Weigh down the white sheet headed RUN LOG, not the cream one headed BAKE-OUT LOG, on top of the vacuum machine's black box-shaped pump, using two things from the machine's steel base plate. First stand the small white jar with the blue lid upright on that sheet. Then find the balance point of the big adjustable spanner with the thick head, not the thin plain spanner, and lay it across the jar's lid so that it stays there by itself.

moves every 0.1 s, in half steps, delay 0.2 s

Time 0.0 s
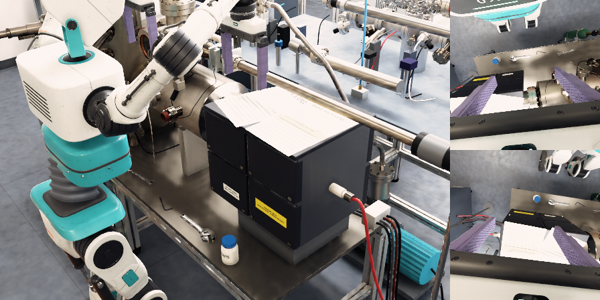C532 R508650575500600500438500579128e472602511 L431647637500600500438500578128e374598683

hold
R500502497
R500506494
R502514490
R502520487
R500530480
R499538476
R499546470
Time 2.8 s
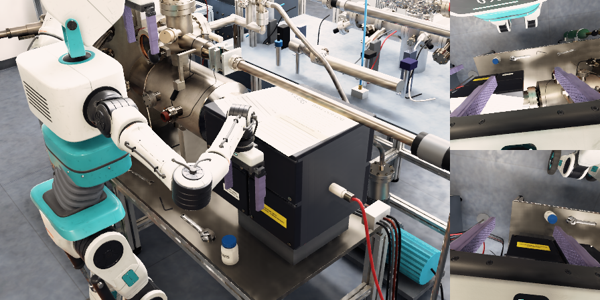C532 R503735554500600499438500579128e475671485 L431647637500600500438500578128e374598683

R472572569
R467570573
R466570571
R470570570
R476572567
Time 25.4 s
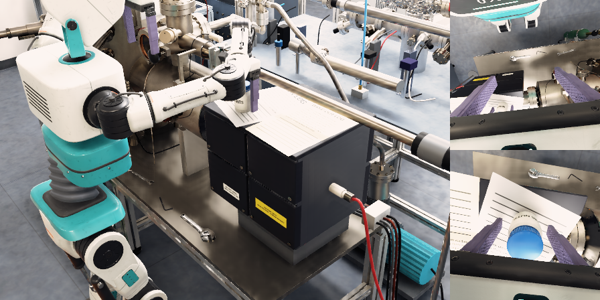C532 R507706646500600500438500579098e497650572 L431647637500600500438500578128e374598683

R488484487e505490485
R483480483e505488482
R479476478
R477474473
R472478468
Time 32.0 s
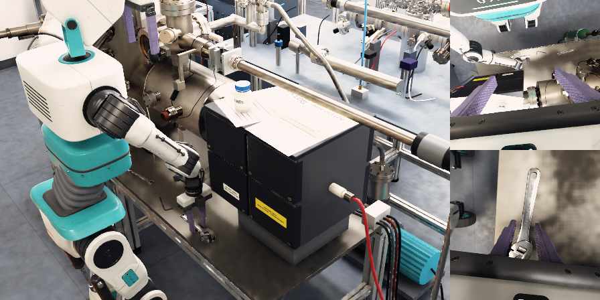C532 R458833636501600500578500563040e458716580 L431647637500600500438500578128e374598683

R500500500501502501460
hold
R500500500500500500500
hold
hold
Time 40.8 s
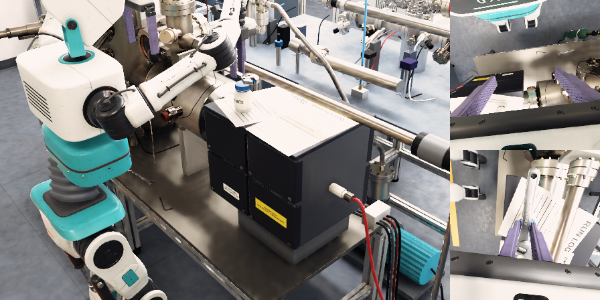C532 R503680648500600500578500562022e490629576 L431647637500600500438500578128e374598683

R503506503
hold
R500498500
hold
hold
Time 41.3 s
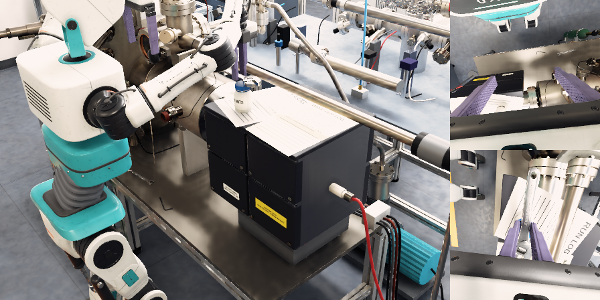C532 R505682649500600500578500562022e490630577 L431647637500600500438500578128e374598683

R499500499
R499504499
R500506497
R500508497
R500508500
R500508500
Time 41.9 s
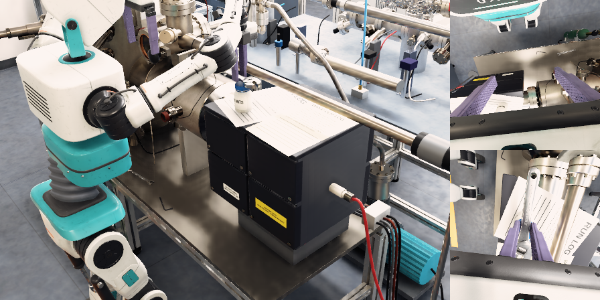C532 R505683649500600500578500562022e491631576 L431647637500600500438500578128e374598683

R499506499
hold
R500500500
R499500501
R499500501
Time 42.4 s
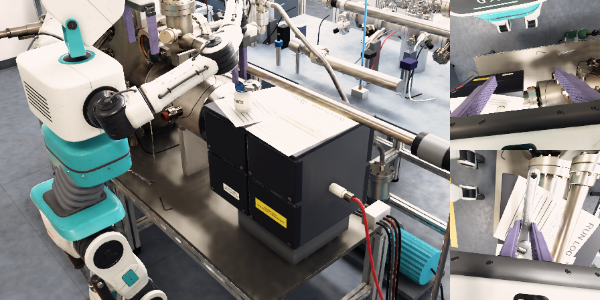C532 R504685648500600500578500562022e491632576 L431647637500600500438500578128e374598683

hold
hold
R500500500
R500502500500500500515
hold
R500502500500500500520
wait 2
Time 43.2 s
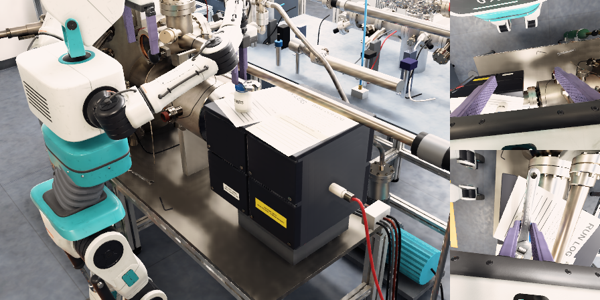C532 R504686649500600500578500562034e491632576 L431647637500600500438500578128e374598683

hold
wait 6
R500496500
R500490500
R500480500e494486500
R500470497e492480500
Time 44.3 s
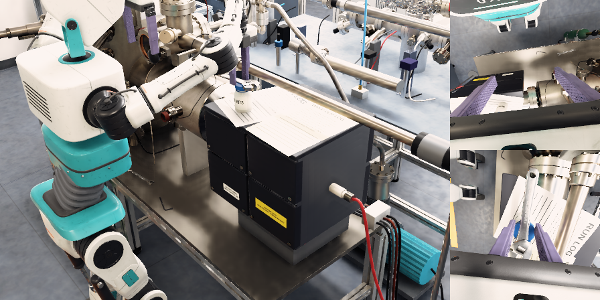C532 R504685648500600500578500562042e491632576 L431647637500600500438500578128e374598683

R500458494
R500452492
R495456480
R489466466500500500521
R489478460
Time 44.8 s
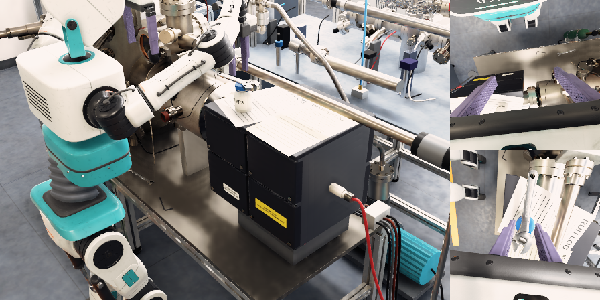C532 R504675647500600500578500562042e489627576 L431647637500600500438500578128e374598683

R491486459500500500540
R492490455499500501540
R493492449499500501540
R494494445500500500540
R498494441500500500540e510490441
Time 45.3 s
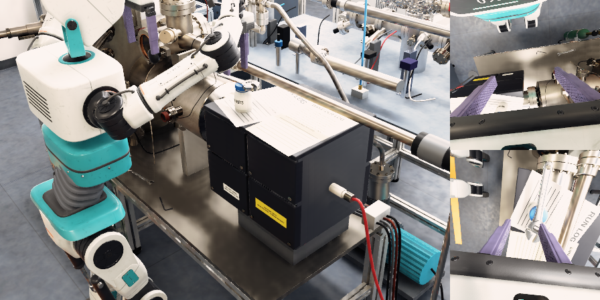C532 R502670635500600500578500562072e492624565 L431647637500600500438500578128e374598683

R498494435499500501540e504482435
R496496432499500501540e501486432
R497498428499500501527e503498431
R500500425e503506431
R499498426
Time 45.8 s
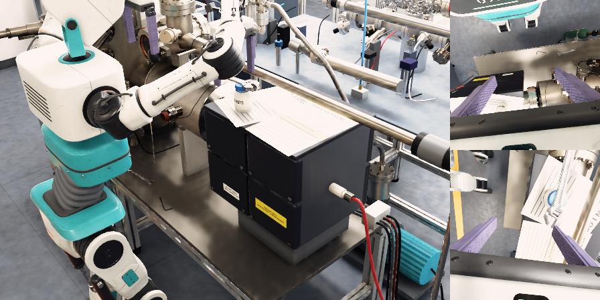C532 R501669618501600500578499563122e495622548 L431647637500600500438500578128e374598684

R497498431
R498498441
R501500452e492502455
R502502468e491494470
R500500480e492494480
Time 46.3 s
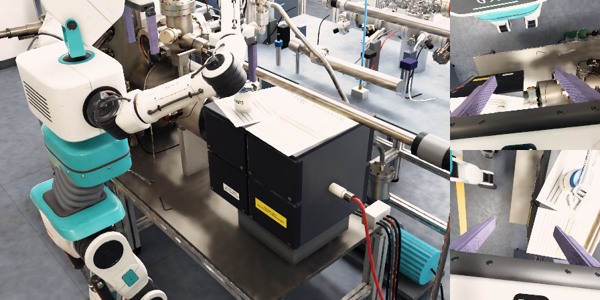C532 R500669600500600500578500563128e495625530 L431647637500600500438500578128e374598683

R499500490
R500500497
hold
hold
hold
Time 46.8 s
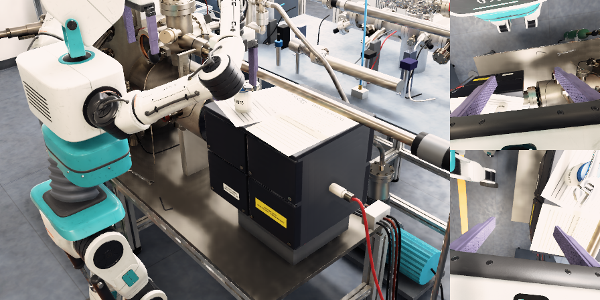C532 R501669596500600500578500563128e494624525 L431647637500600500438500578128e374598683

hold
hold
hold
hold
hold
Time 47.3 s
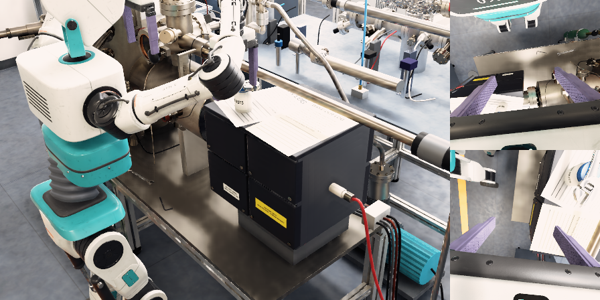C532 R501669596500600500578500563128e494624525 L431647637500600500438500578128e374598683

hold
hold
hold
hold
hold
hold
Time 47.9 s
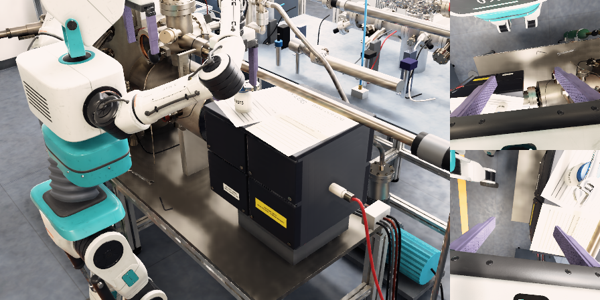C532 R501669596500600500578500563128e494624525 L431647637500600500438500578128e374598683

hold
hold
hold
hold
hold
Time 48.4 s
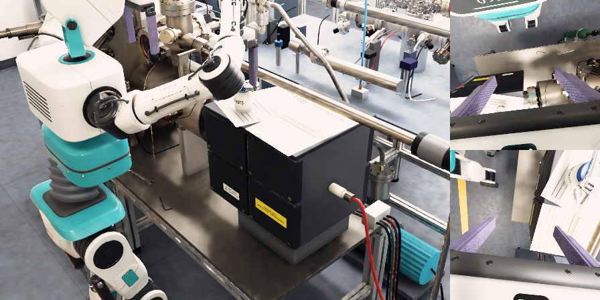C532 R501669596500600500578500563128e494624525 L431647637500600500438500578128e374598683

hold
hold
hold
hold
hold
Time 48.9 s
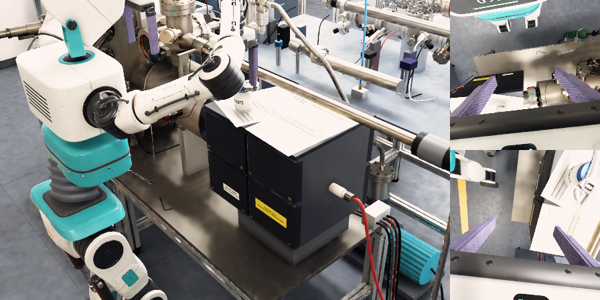C532 R501669596500600500578500563128e494624525 L431647637500600500438500578128e374598683

hold
hold
hold
hold
hold
hold
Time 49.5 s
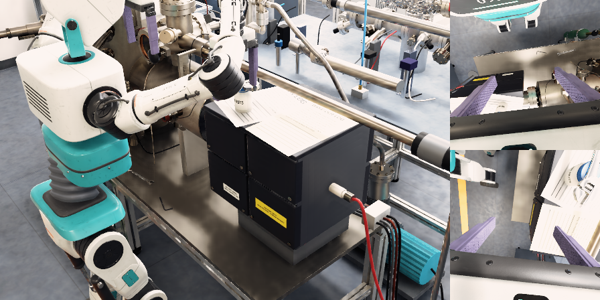C532 R501669596500600500578500563128e494624525 L431647637500600500438500578128e374598683

hold
hold
hold
hold
hold
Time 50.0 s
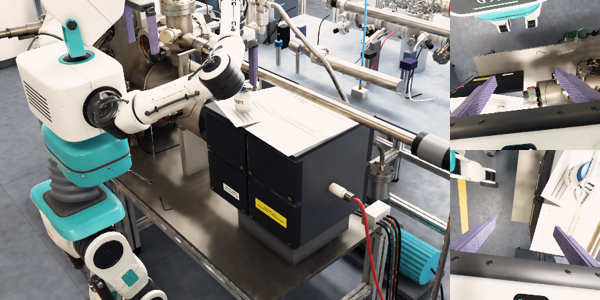C532 R501669596500600500578500563128e494624525 L431647637500600500438500578128e374598683

hold
hold
hold
hold
hold
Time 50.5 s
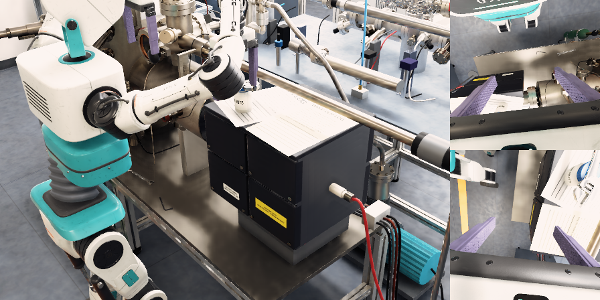C532 R501669596500600500578500563128e494624525 L431647637500600500438500578128e374598683

hold
hold
hold
hold
hold
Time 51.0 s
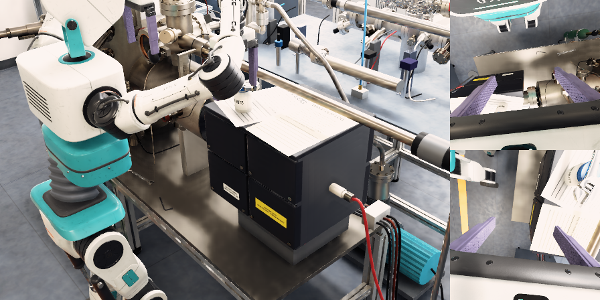C532 R501669596500600500578500563128e494624525 L431647637500600500438500578128e374598683

hold
hold
hold
hold
hold
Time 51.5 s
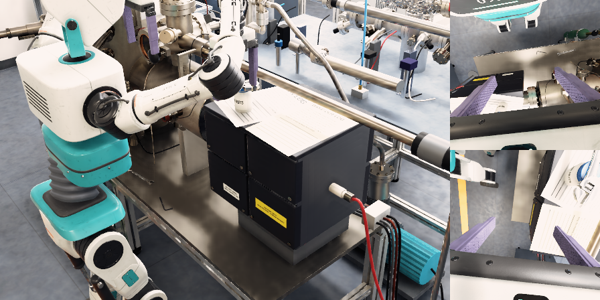C532 R501669596500600500578500563128e494624525 L431647637500600500438500578128e374598683

hold
hold
hold
hold
hold
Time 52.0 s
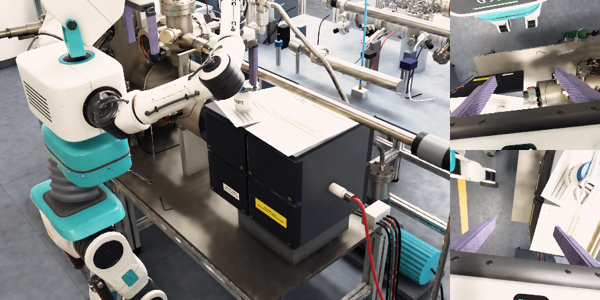C532 R501669596500600500578500563128e494624525 L431647637500600500438500578128e374598683

hold
hold
hold
hold
hold
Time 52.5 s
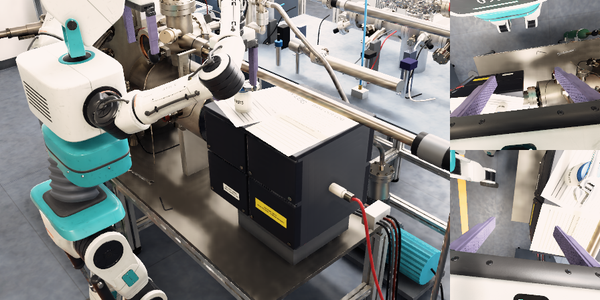C532 R501669596500600500578500563128e494624525 L431647637500600500438500578128e374598683

done
